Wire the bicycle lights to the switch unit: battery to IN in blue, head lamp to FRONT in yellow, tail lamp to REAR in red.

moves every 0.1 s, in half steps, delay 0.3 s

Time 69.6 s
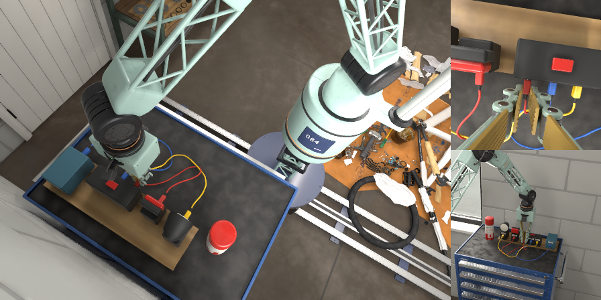C564 R463698320500600501414500550012e541535358

hold
R496500499
R499498504497500501500
hold
hold
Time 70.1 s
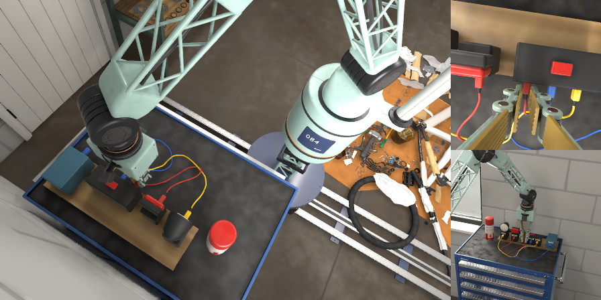C564 R462698318500600501414500550012e540535358

hold
R500500500
hold
hold
hold
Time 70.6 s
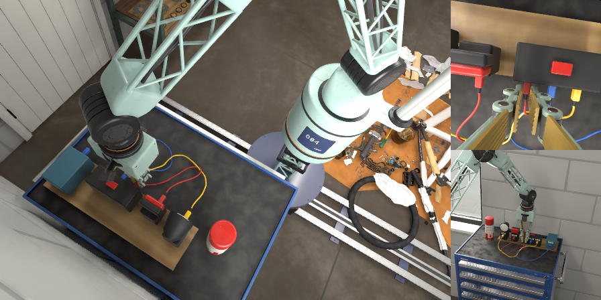C564 R462698318500600500413500550012e541535358

R500500500500500500526
hold
hold
hold
hold
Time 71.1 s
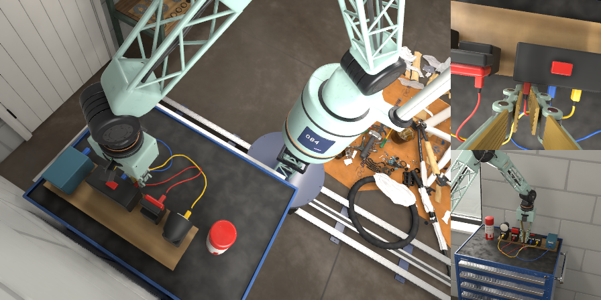C564 R462698318500600500413500550012e541535358

hold
R501492504
R503470511
R506446521
R512428529
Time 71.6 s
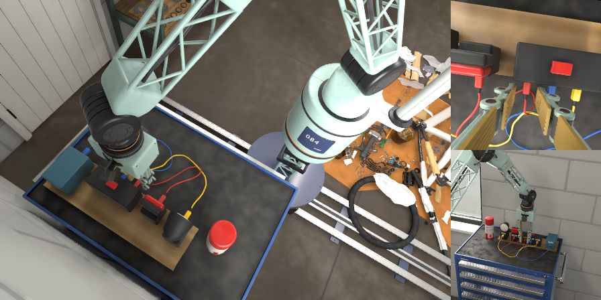C564 R462698319500600500414500550038e541535358

R518420535501500498540
R528416544501500498540
R533416550503500499540
R535418555503500499540
R530428551503500499540
